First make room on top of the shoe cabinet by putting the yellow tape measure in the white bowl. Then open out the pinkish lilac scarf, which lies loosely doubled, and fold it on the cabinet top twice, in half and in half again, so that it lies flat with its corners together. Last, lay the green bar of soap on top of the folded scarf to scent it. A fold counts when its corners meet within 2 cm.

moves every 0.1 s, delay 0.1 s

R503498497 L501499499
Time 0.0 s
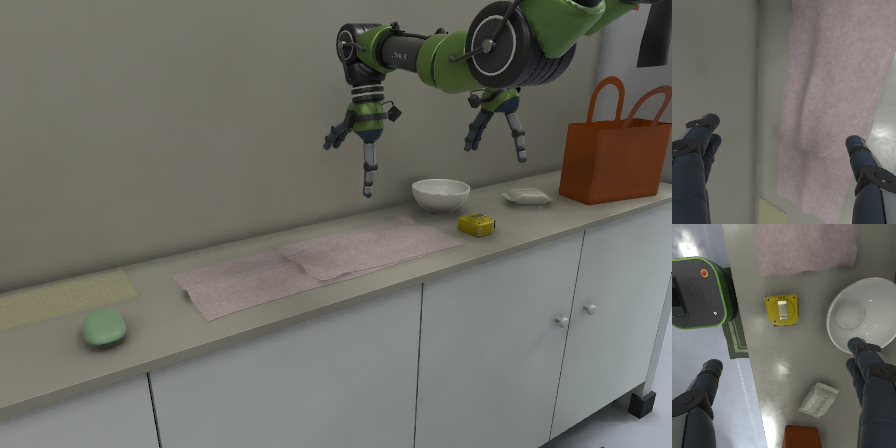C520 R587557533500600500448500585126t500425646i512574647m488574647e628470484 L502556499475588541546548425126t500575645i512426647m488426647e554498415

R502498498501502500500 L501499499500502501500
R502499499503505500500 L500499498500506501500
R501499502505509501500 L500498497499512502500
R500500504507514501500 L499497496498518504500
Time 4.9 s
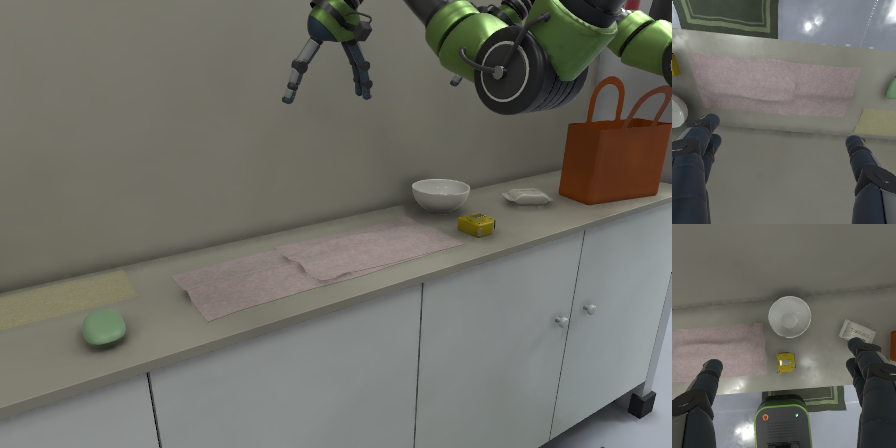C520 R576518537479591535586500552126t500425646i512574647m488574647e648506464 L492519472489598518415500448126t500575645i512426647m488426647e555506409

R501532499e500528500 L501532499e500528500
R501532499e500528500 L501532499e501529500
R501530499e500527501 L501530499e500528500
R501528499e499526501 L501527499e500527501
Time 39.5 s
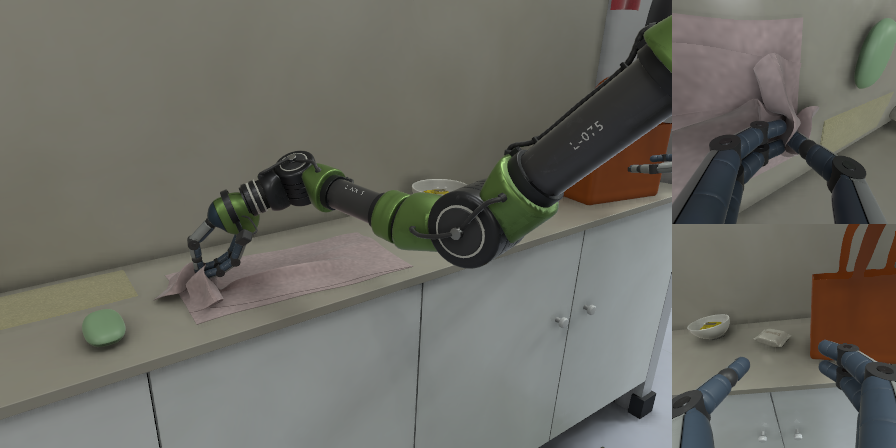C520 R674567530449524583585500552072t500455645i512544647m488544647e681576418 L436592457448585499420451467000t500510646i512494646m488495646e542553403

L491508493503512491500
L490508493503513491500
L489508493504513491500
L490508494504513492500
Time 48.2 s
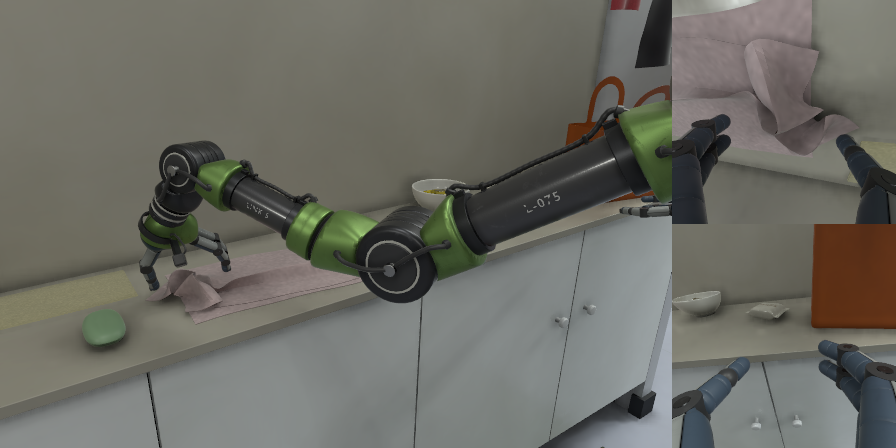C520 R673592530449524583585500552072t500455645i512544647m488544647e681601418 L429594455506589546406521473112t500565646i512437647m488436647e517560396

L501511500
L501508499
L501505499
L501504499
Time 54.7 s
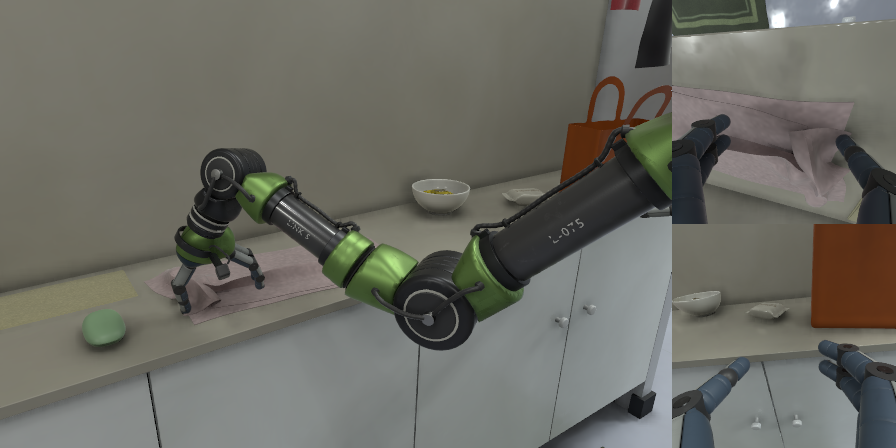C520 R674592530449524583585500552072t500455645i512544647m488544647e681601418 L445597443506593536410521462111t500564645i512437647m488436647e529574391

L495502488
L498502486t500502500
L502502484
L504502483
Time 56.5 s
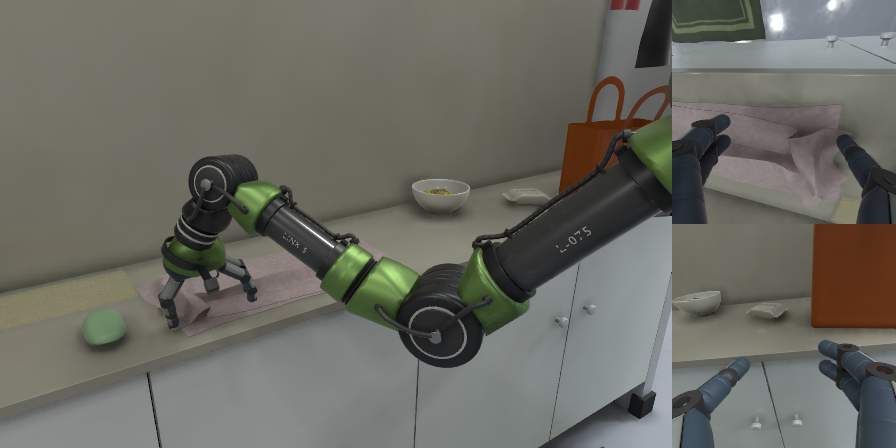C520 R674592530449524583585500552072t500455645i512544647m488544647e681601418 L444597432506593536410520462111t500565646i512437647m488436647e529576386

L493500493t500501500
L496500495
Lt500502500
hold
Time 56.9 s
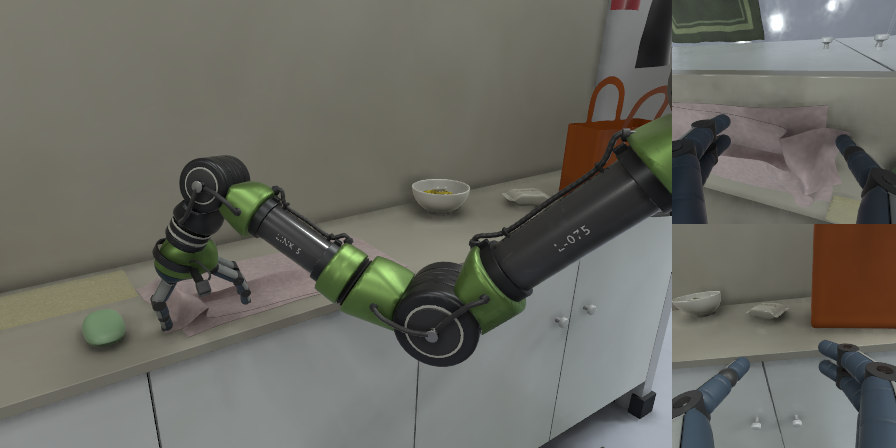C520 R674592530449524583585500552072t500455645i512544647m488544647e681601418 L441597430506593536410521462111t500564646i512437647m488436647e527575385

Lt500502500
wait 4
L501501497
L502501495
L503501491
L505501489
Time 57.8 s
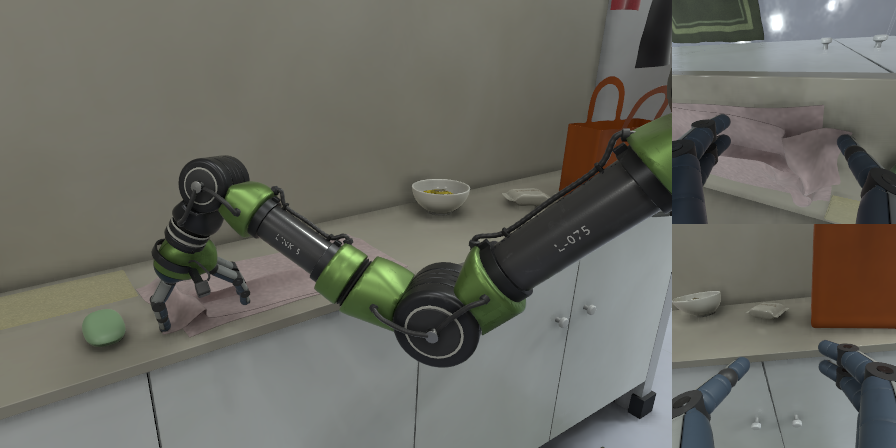C520 R674592530449524583585500552072t500455645i512544647m488544647e681601418 L441597429506593536410521462112t500566646i512437647m488436647e527576385

L506501488t500499500
L506501487t500499499
L505501488
L504500490
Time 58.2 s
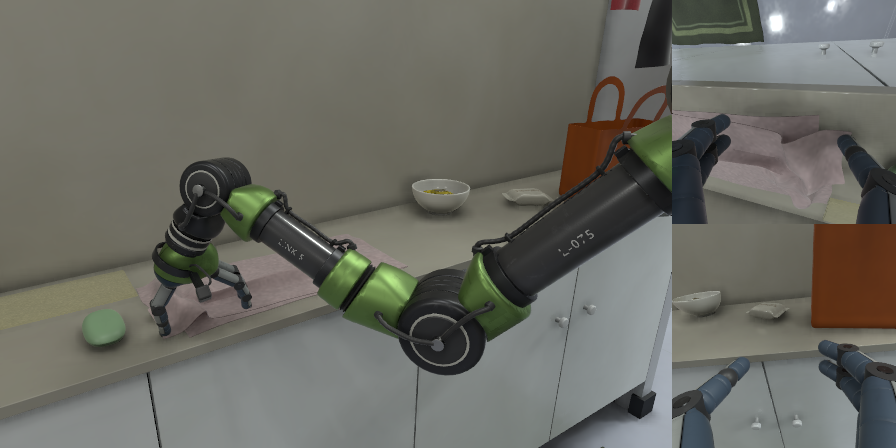C520 R674592530449524583585500552072t500455645i512544647m488544647e681601418 L443597426506593536410520462112t500566645i512437647m488436647e529577383

L503500494
hold
Lt500500501
hold
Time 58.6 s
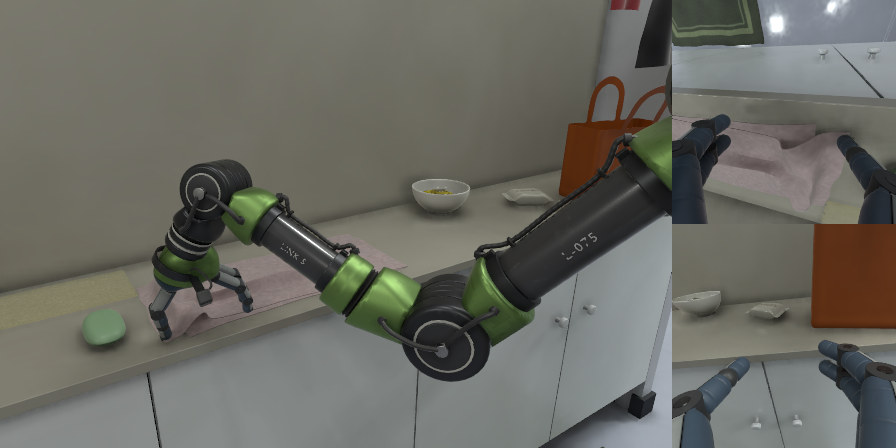C520 R674592530449524583585500552072t500455645i512544647m488544647e681601418 L444598423506593536410521462112t500565645i512437647m488436647e529578382

Lt500499501
hold
R500497499 L501498500
R500491499e500492501 L501492500e500491501
R501481500e500483501 L501482500e499482501
R501473500e501475501 L501472499500500500500e499474501
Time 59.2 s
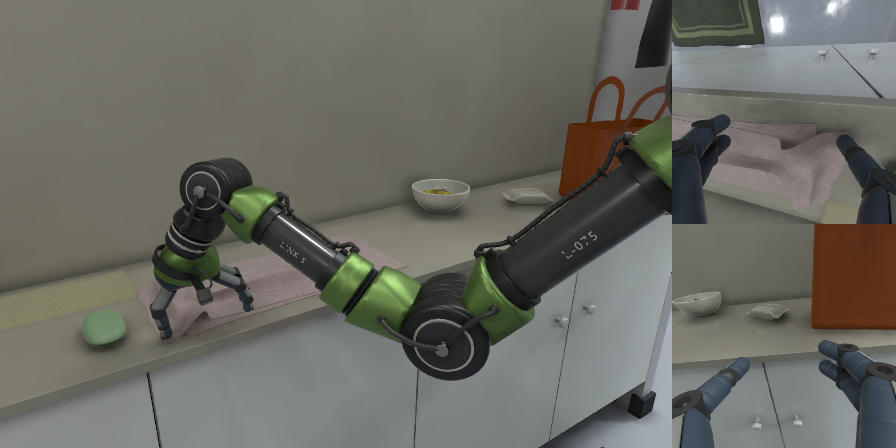C520 R673590530449524583585500552072t500455645i512544647m488544647e681600418 L444596423506593536410521462111t500565646i512437647m488436647e529578382

R501468499e501472502 L501467499e498471501
R501468499e501472501 L501467499e498471501
R501472499e500473501 L501471500e499472501
R501481500e500475499 L501480500e501476500
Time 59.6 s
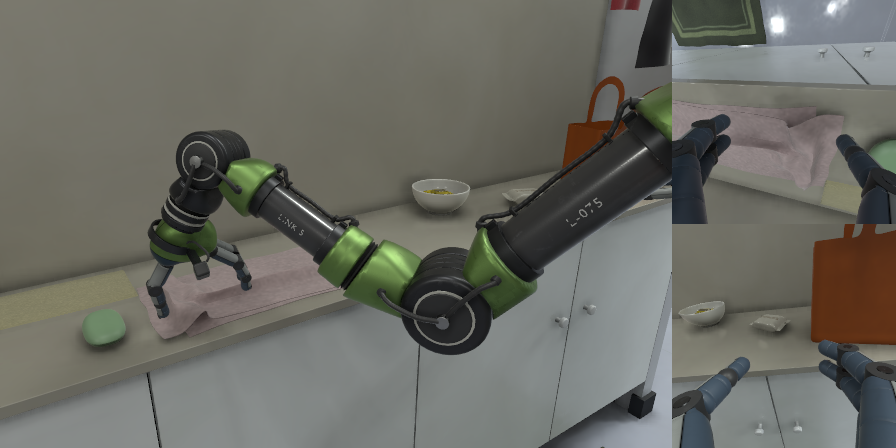C520 R673580530449524583585500552072t500455645i512544647m488544647e681592419 L444586423506593536410521462111t500565646i512437647m488436647e529569382

hold
hold
hold
hold
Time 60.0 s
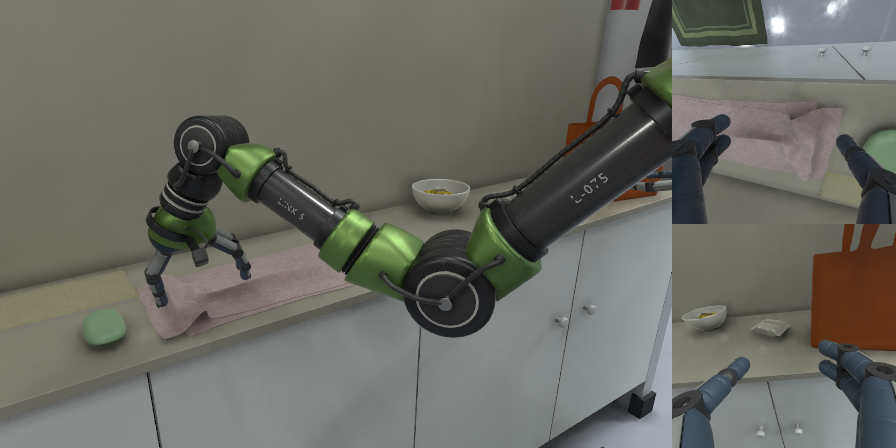C520 R673577530449524583585500552072t500455645i512544647m488544647e681586418 L444583423507593536410521462111t500565646i512437647m488436647e529563382

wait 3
L502496512506495499500t500492500i500508500m500509500
L503493528512490498500t500488500i500511500m500512500
L506488548520482495500t500489500i500511500m500512500
L507483563526476492500t500489500i500511500m500512500
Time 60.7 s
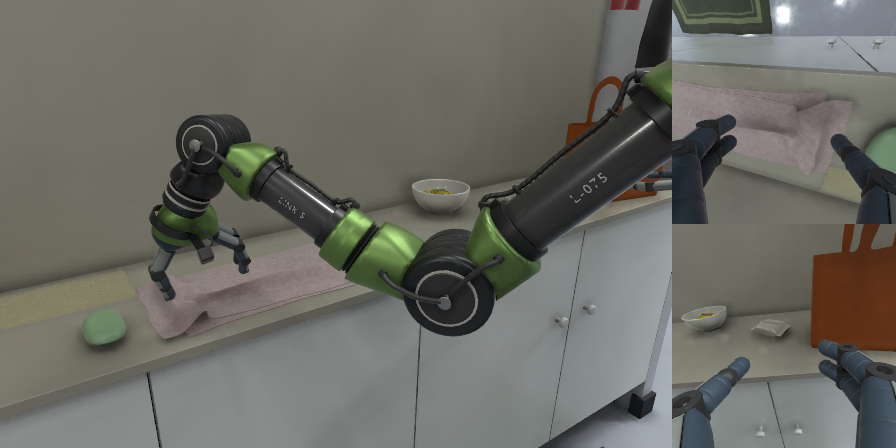C520 R673577530449524583585500552072t500455645i512544647m488544647e681586418 L444582429505590543413525458095t500556646i512444647m488445647e529563383

L508478570530472489500t500489500i500511500m500512500
L509476570532470487500t500489500i500511500m500512500
L509475566531470485500t500498500i500501500m500502500
L509475562530469483500t500491499i500507500m500507500
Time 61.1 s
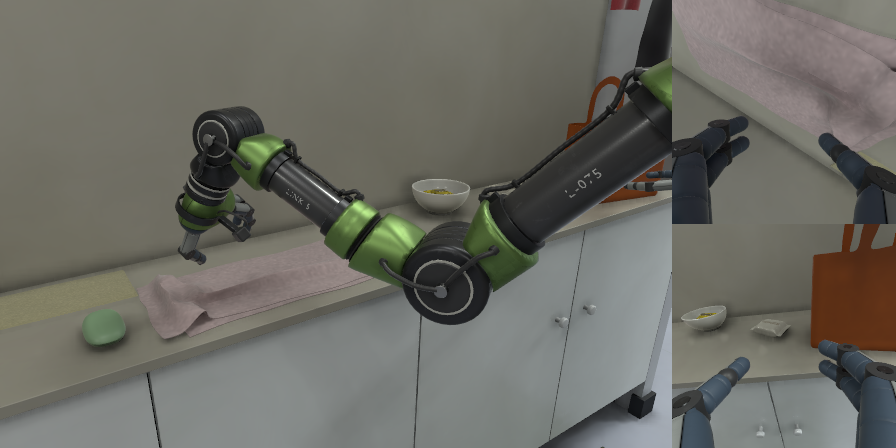C520 R673577531449524583585500552072t500455645i512544647m488544647e681586418 L446575452497571571433551446070t500544646i512456647m488458647e530562387

L509475557528469481500t500499500i500501500m500501500
L509476553527469479500t500490499i500508499m500508499
L510478547525470477500t500499500i500503500m500501500
L510481544523470475500t500493500i500505500m500505500
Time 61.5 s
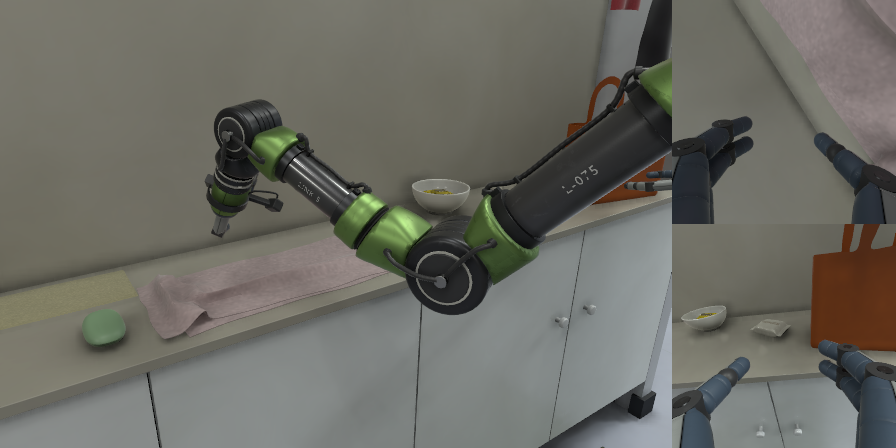C520 R673577530449524583585500552072t500455645i512544647m488544647e681586418 L449567471482548586466579449061t500539645i512460647m488462646e532562392

L511485539521470473500t500502500i500499500m500499500
L512488535519470471500i500499500m500499500
L515493531517470470500t500504500
L516496528515470469500
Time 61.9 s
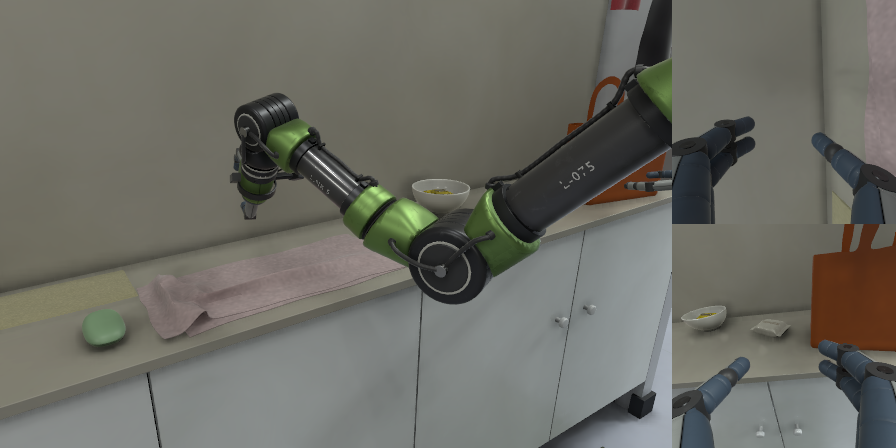C520 R674577531449524583585500552072t500455645i512544647m488544647e681586418 L452562484465536587509593465060t500539645i512461647m488462646e534561397

L519501526513470468500
L522504523511471467500
L526508520508471466500
L530511517505472465500
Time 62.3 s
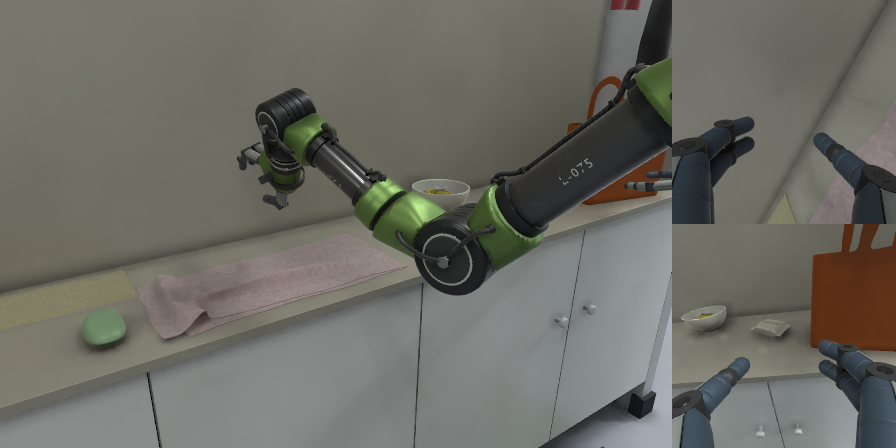C520 R674577531449524583585500552072t500455645i512544647m488544647e681586418 L458562493450540577550586488062t500540645i512461647m488462646e537561401

L535514515503473464500
L539516513501473464500
L545517511498474464500
L549517508495474464500
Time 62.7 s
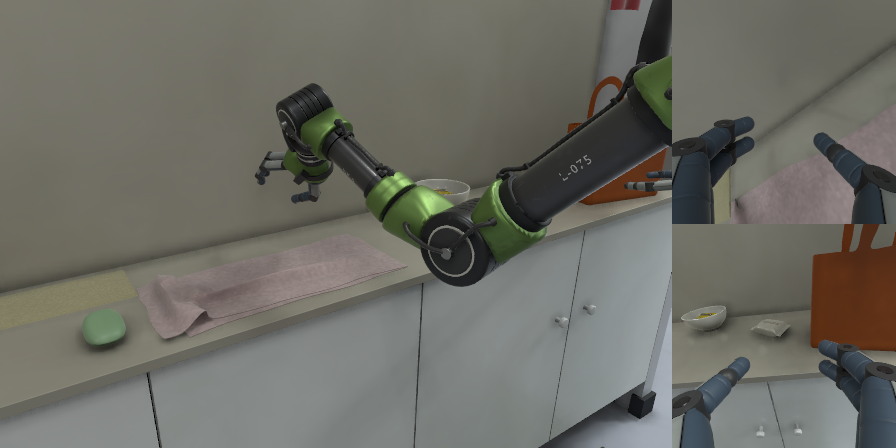C520 R674577531449524583585500552072t500455645i512544647m488544647e681586418 L469567498448558562580559511062t500540645i512461647m488462646e540560405

L554517505493475463500
L558516503490475463500
L563515500488476464500
L564512497486477465500
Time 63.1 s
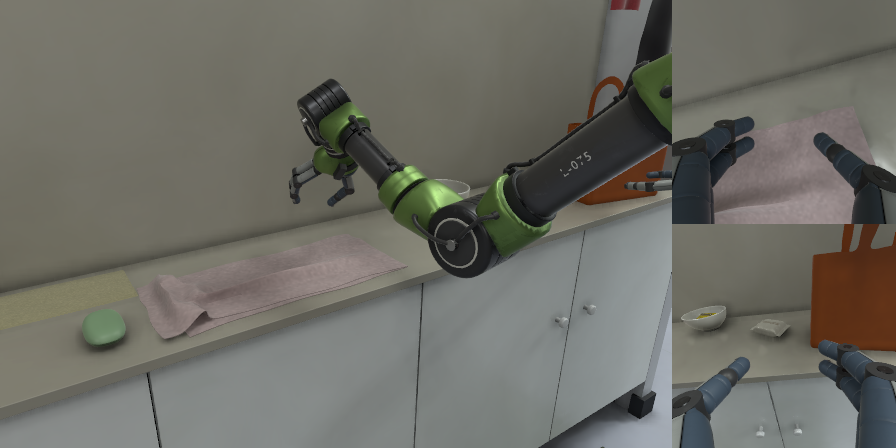C520 R674577531449524583585500552072t500455645i512544647m488544647e681586418 L487574499462582543591525533062t500540645i512461647m488462646e543559410

L558509496486481470500
L547505495488485476500
L530502496492491485500
hold
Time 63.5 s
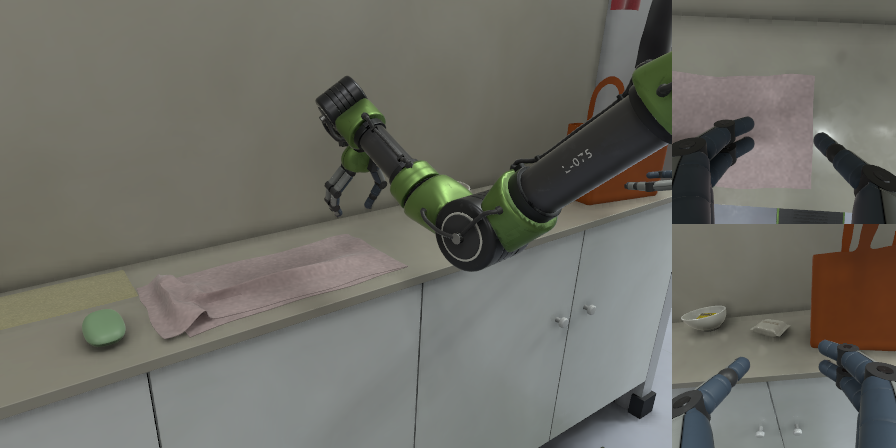C520 R674577531449524583585500552072t500455645i512544647m488544647e681586418 L505577498484596523586502550062t500540645i512461647m488462646e546559413

hold
hold
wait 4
L499499499
hold
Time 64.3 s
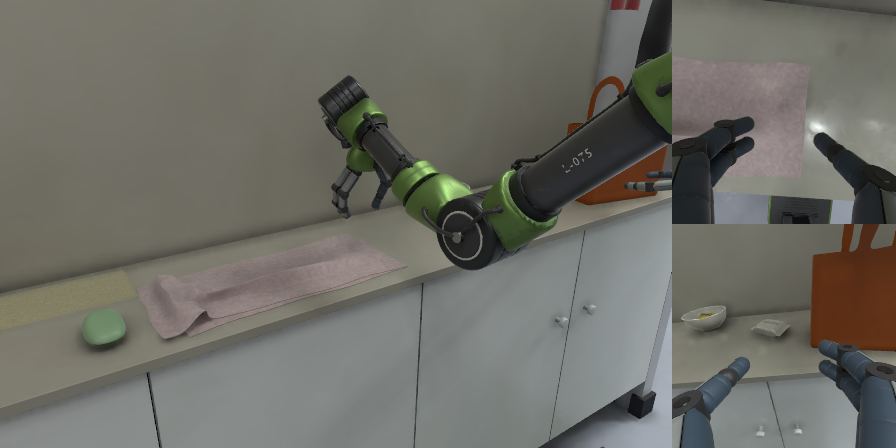C520 R674577531449524583585500552072t500455645i512544647m488544647e681586418 L508577498487597521585500552062t500540645i512461647m488462646e547559414

hold
hold
L499508499499500501500
L498519498498500501500
L496534497497500501500
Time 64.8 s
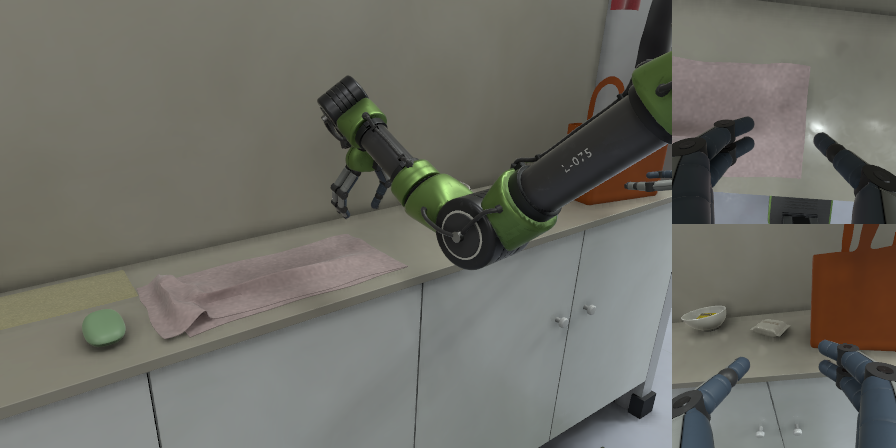C520 R674577531449524583585500552072t500455645i512544647m488544647e681586418 L507578498487597521585500552062t500540645i512461647m488462646e547559414

L495543496496500501500
L496543497497500501500
L497537497498500501500
L499529498499500501500
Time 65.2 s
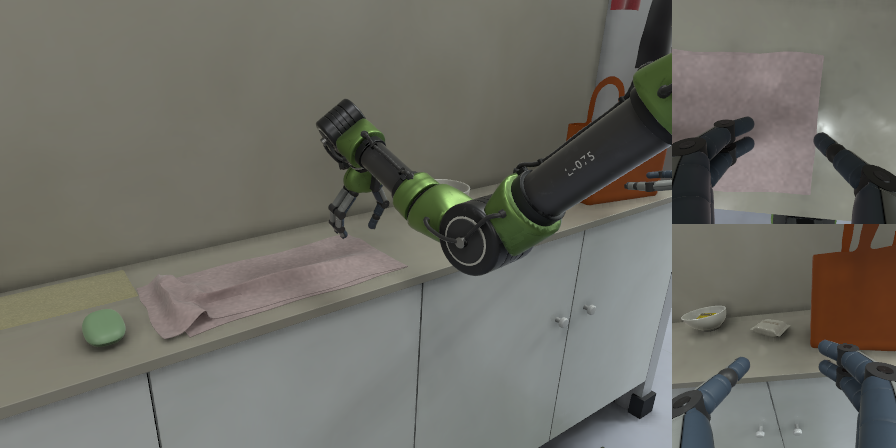C520 R674577531449524583585500552072t500455645i512544647m488544647e681586418 L506590497486598517585503552062t500540645i512461647m488462646e548560412

L500522499
L500517499
L500512499
hold
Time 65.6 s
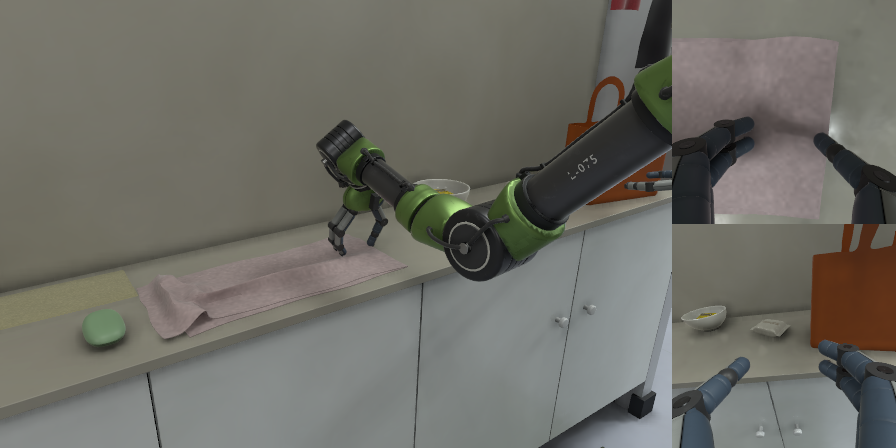C520 R674577531449524583585500552072t500455645i512544647m488544647e681586418 L506599497486598516585504552062t500540645i512461647m488462646e549562411

hold
hold
hold
Lt500495500i500505500m500505500
hold
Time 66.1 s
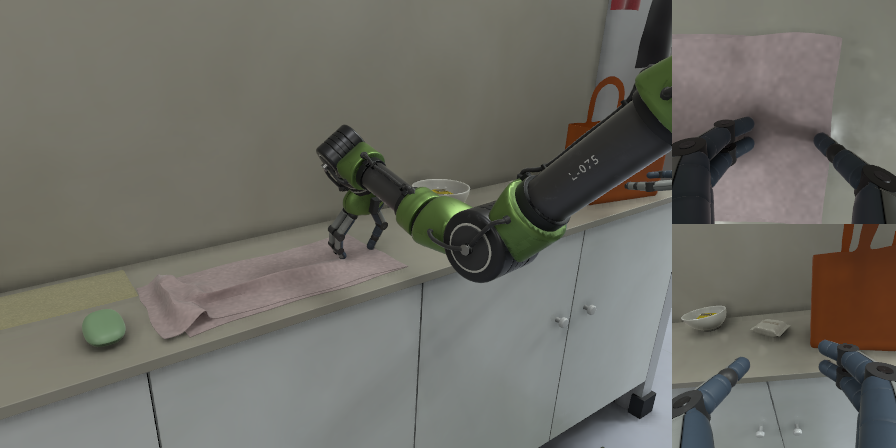C520 R674577531449524583585500552072t500455645i512544647m488544647e681586418 L506600497486598516585504552062t500540645i512461647m488462646e549562411

Li500505500
L500500499499500501500t500495500i500505500m500505500
Lt500495500i500505500m500505500
Li500505500
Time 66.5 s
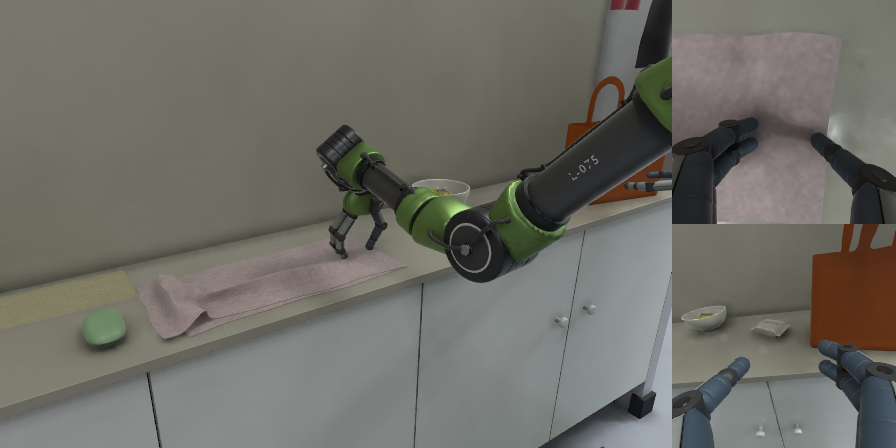C520 R674577531449524583585500552072t500455645i512544647m488544647e681586418 L506600497486598516585504552053t500536645i512466647m488466646e549562411

L500500498499500501500t500495500i500505500m500505500
Lt500495500i500505500m500505500
L500500498499500502500i500505500
Lt500496500i500505500m500505500
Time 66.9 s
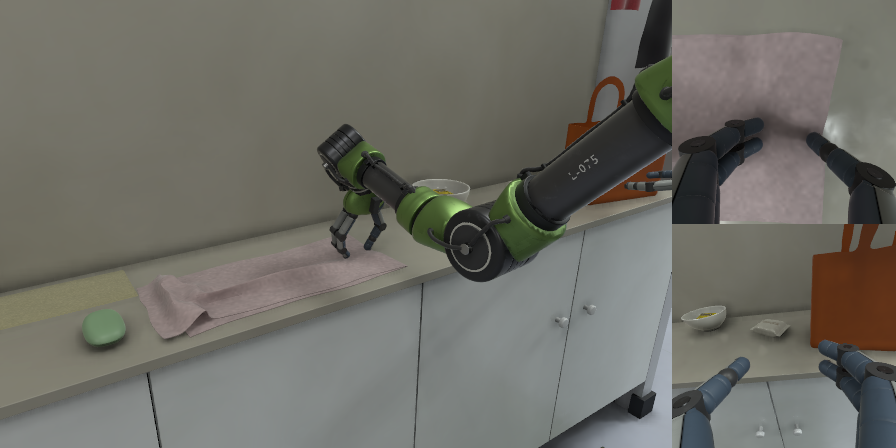C520 R674577531449524583585500552072t500455645i512544647m488544647e681586418 L505600497485598515585505552043t500531645i512472647m488471646e549562411

Lt500496500i500505500m500505500
L500501499499500501500t500496500i500505500m500505500
L500501499499500502500t500496500i500505500m500505500
Lt500496500i500505500m500505500
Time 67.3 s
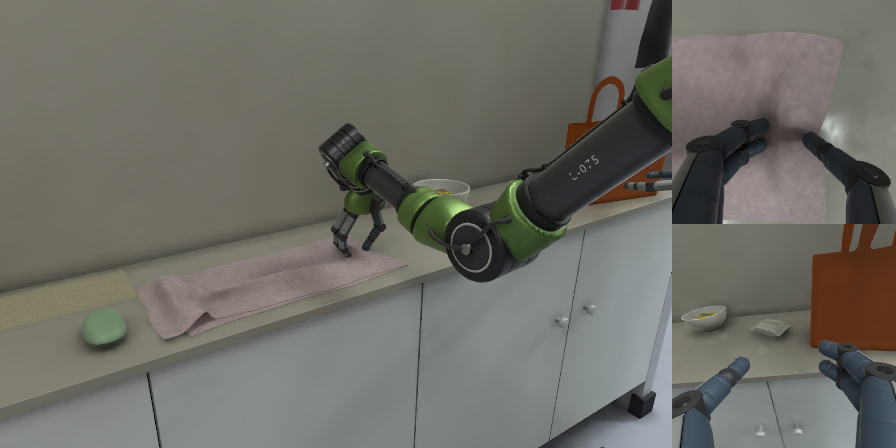C520 R674577531449524583585500552072t500455645i512544647m488544647e681586418 L506600497483598515585507552034t500528645i512477647m488476647e550562411

L500501499499500502500t500496500i500505500m500505500
Lt500496500i500505500m500505500
L501501499498500501500t500496500i500505500m500505500
L501501499498500501500t500496500i500506500m500506500
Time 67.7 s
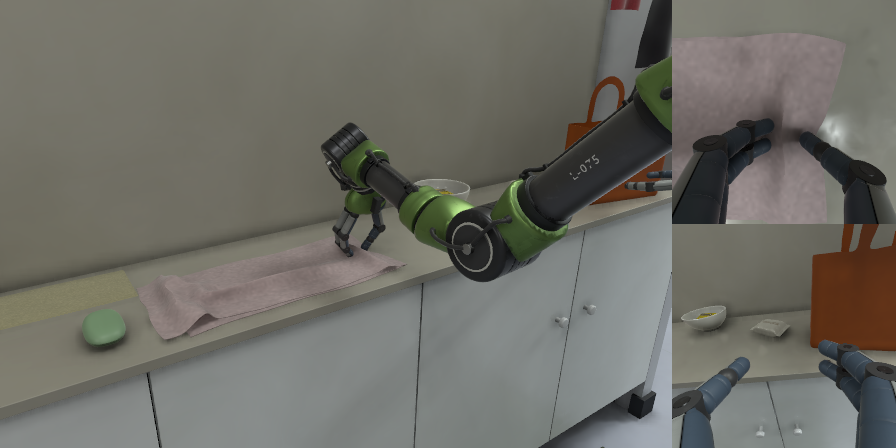C520 R674577531449524583585500552072t500455645i512544647m488544647e681586418 L505600497482597514585509552026t500525645i512482647m488480647e550562411

L501501499498500502500t500495500i500506500m500506500
Lt500495500i500506500m500506500
Lt500495500i500505499m500506499
Lt500495500m500505499
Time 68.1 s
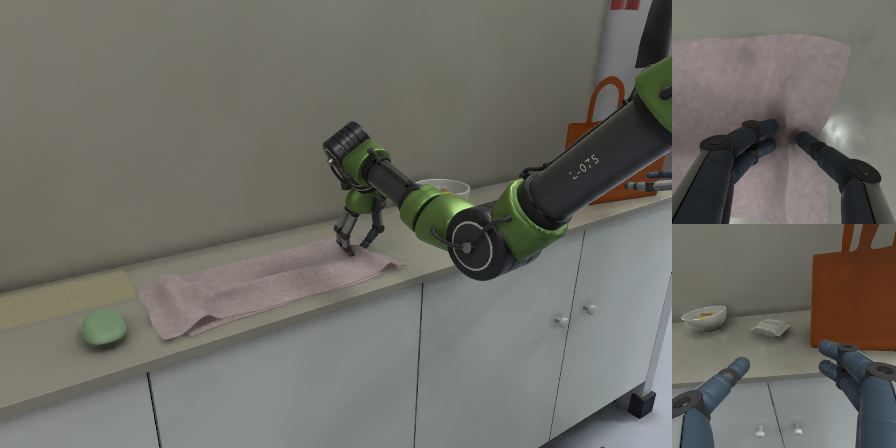C520 R674577531449524583585500552072t500455645i512544647m488544647e681586418 L505600497480597512585511552017t500521645i512486647m488485647e550562412

Lt500495500i500503500
Lt500494500
L500502498t500494500
L500502498t500495498i500504499m500504499
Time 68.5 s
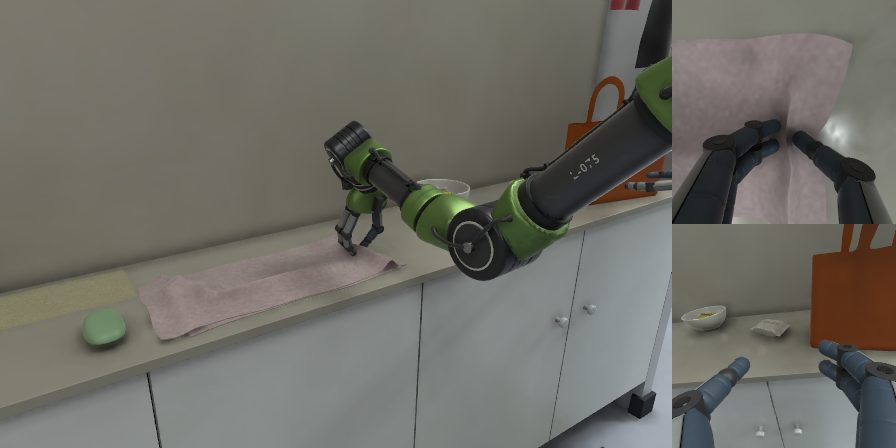C520 R674577531449524583585500552072t500455645i512544647m488544647e681586418 L506600497479597512585512552011t500517646i512488647m488489647e550562412

Lt500487494i500511496m500511496
Lt500480490i500517493m500516493
hold
Lt500487494i500510496m500509496
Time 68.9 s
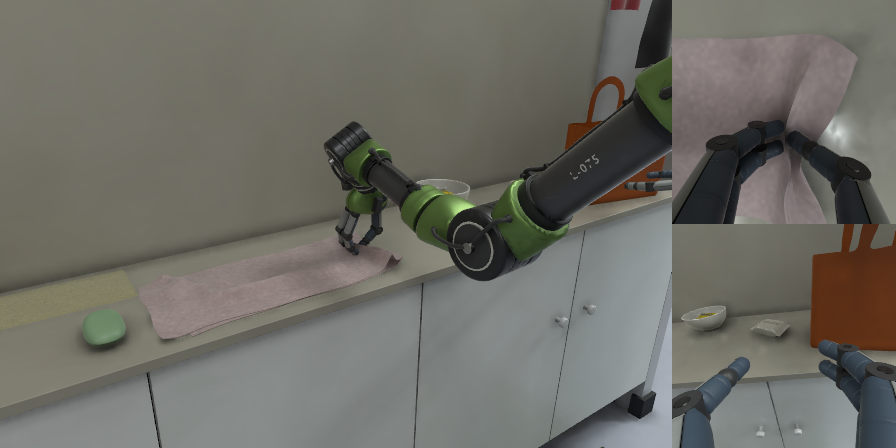C520 R674577531449524583585500552072t500455645i512544647m488544647e681586418 L505600497479597512585512552000t500509643i512494645m488496644e550562412

Lt500489495m500508497
Lt500490496i500508497
Lt500491496i500507497m500507497
hold
Lt500492497i500506498m500506498
L501499499t500493497i500505498m500505498
L502497500
L504494502t500494497
L507491504t500494498i500504498m500504499
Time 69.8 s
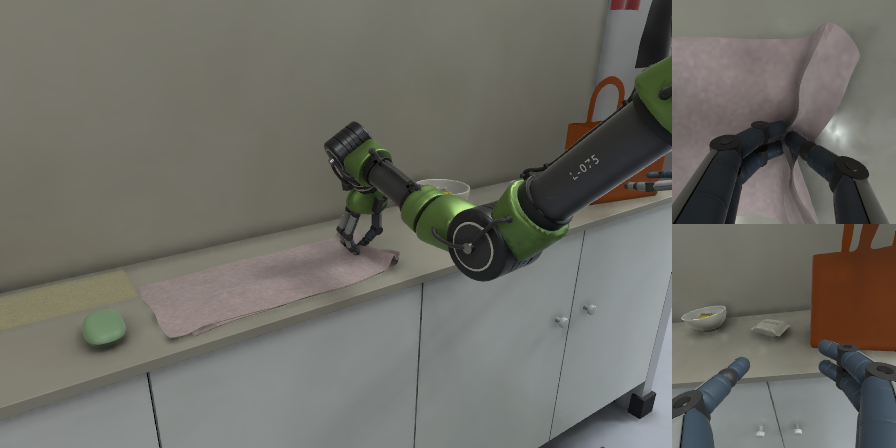C520 R674577531449524583585500552072t500455645i512544647m488544647e681586418 L506600497480597512585511552000t500509643i512495645m488496645e551562412

L511491506t500495498
L514492507
L514495507i500504499
L511496506t500496499i500503499m500503499
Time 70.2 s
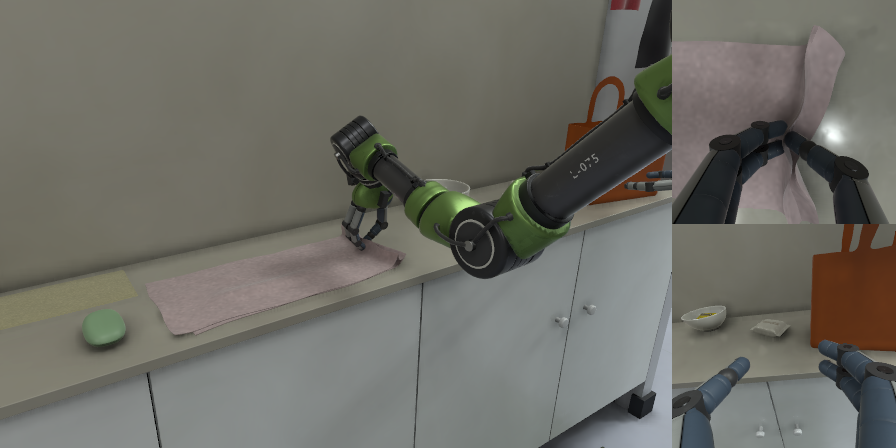C520 R674577531449524583585500552072t500455645i512544647m488544647e681586418 L509597499480597512585512552000t500509643i512495645m488495645e552562413

L508498504
Lt500497499
hold
Lt500498500i500502500m500502500
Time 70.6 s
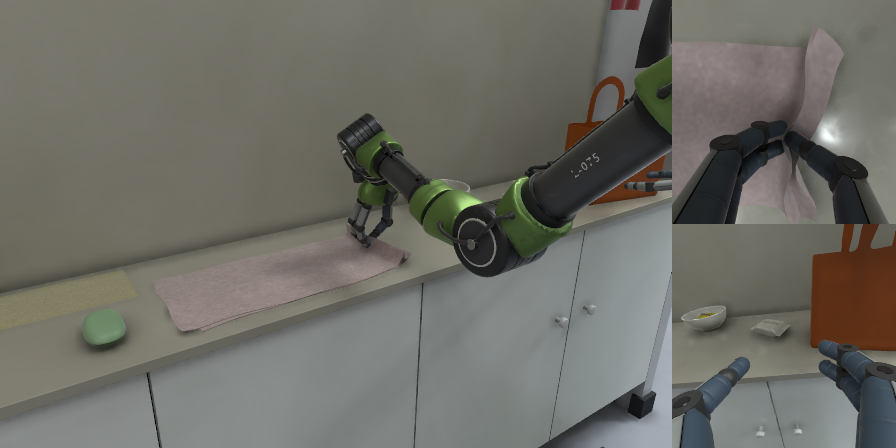C520 R674577531449524583585500552072t500455645i512544647m488544647e681586418 L512597500480597512585512552000t500509644i512495645m488495645e553562414

Lt500499500i500501500m500501500
hold
Lt500499500
Lt500501500
L501498500i500500501m500500501
L502496500
L505493502
L507490503t500500501
L510490505
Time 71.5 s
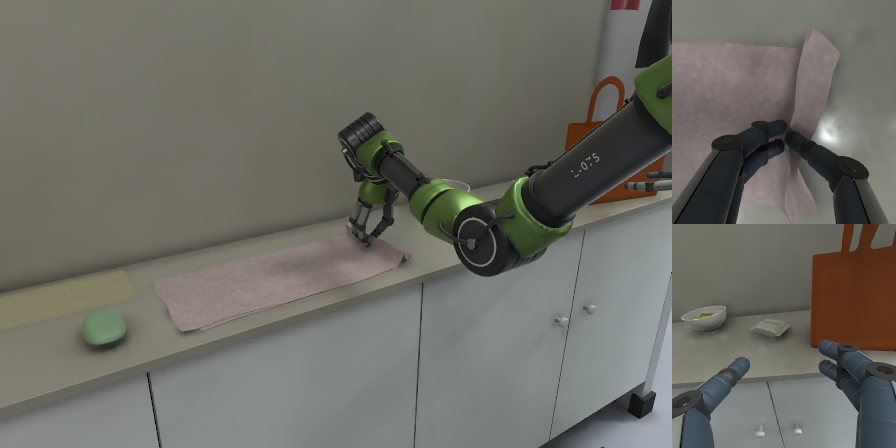C520 R674577531449524583585500552072t500455645i512544647m488544647e681586418 L512596501480597512585512552000t500511644i512494647m488495647e553562414

L511491506i500500499
L513493507t500499500i500501499
L512495507m500501499
L511496506
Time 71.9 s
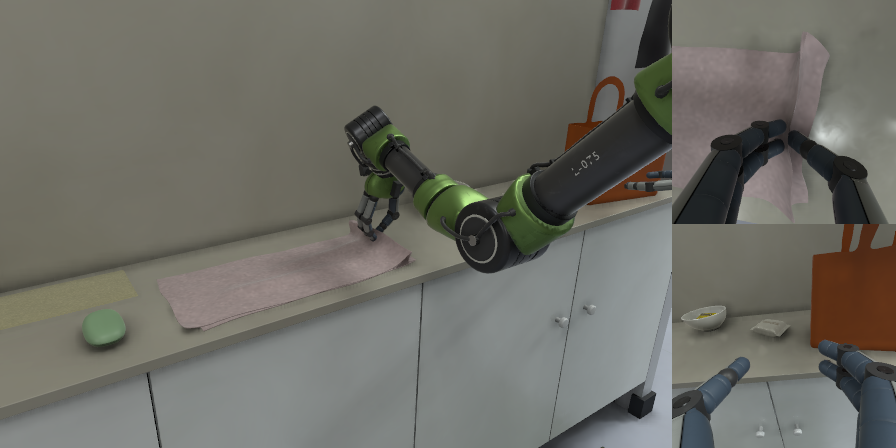C520 R674577531449524583585500552072t500455645i512544647m488544647e681586418 L516593503480597512585512552000t500511646i512494647m488495647e554561415

L508498504
hold
L502499500
hold
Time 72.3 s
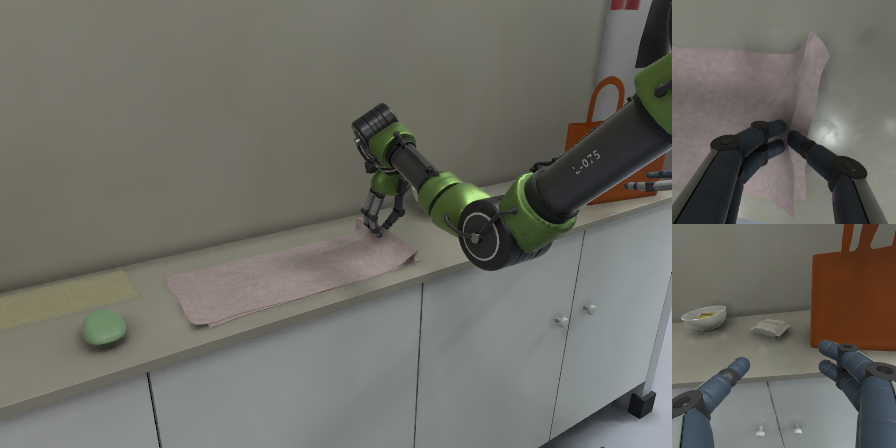C520 R674577531449524583585500552072t500455645i512544647m488544647e681586418 L519593505480597512585512552000t500511646i512494647m488495646e555561416

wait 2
Lt500501500i500499500m500499500
L500499499501500499500t500506500i500493500m500492500
Lt500511500i500486500m500485500
L500499499501500499500t500512500i500484500m500483500
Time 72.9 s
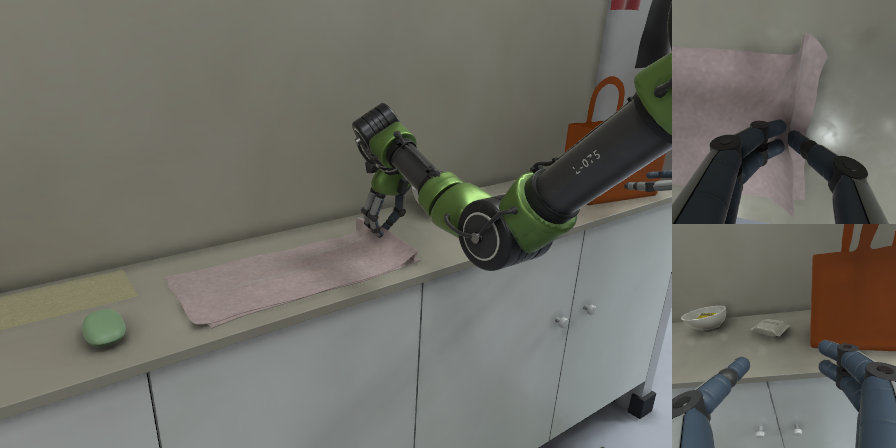C520 R674577531449524583585500552072t500455645i512544647m488544647e681586418 L519593505480597512585511552002t500512646i512493647m488494646e555561416

L500499499501500499500
L500499499501500498500
L500500499
L501501499501500498500
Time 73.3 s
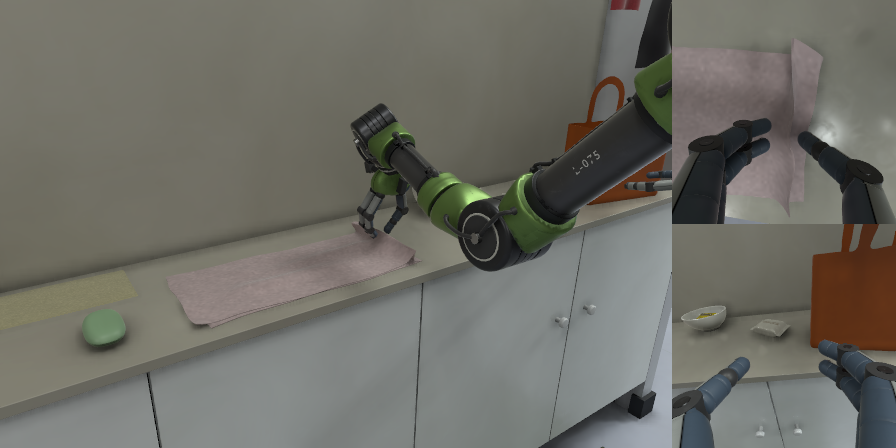C520 R674577531449524583585500552072t500455645i512544647m488544647e681586418 L519593505481597513585510552029t500524646i512478647m488478646e555561416

L501506499
L501510499
L500514499
L500514499t500496500i500504500m500504500
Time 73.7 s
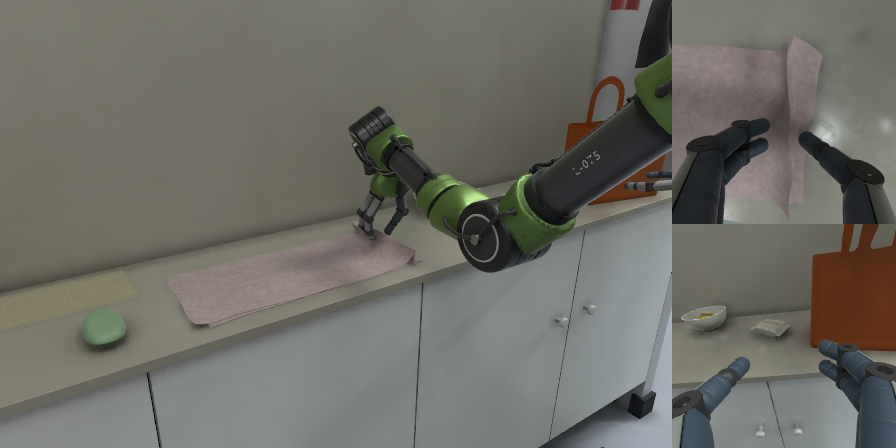C520 R674577531449524583585500552072t500455645i512544647m488544647e681586418 L519594505483598514585508552030t500524646i512477647m488477646e555561416

L500511499t500495500i500505500
L501506499500500501500t500495500i500505500m500504500
Lt500495500i500505500m500504500
Lt500495500i500505500m500504500
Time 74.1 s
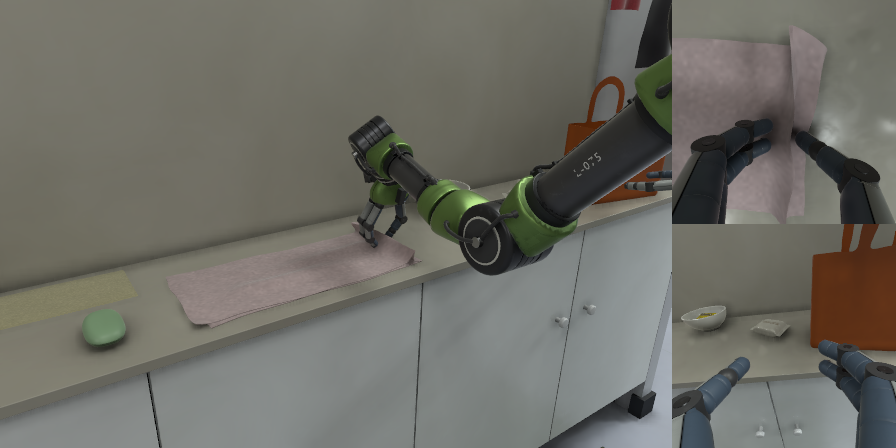C520 R674577531449524583585500552072t500455645i512544647m488544647e681586418 L519598505483598514585508552022t500520646i512481647m488480646e555562415

L501500499500500501500t500495500i500505500m500504500
L501500499499500501500t500495500i500505500m500504500
Lt500495500i500505500m500504500
L501499500499500501500t500495500i500505500m500504500
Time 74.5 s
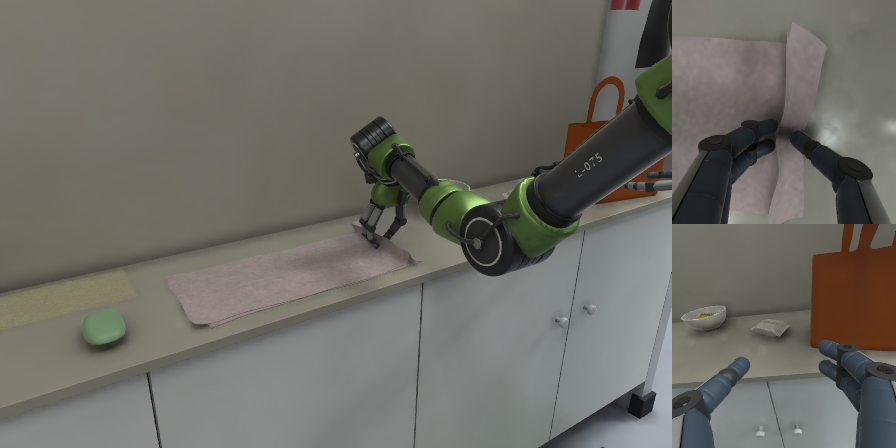C520 R674577531449524583585500552072t500455645i512544647m488544647e681586418 L519599505482597513585509552012t500514646i512486647m488484646e556562415

Lt500495500i500505500m500504500
L501499500500500501500t500494500i500505500m500504500
L501500499500500501500t500494500i500505500m500505500
Lt500494500i500506500m500505500
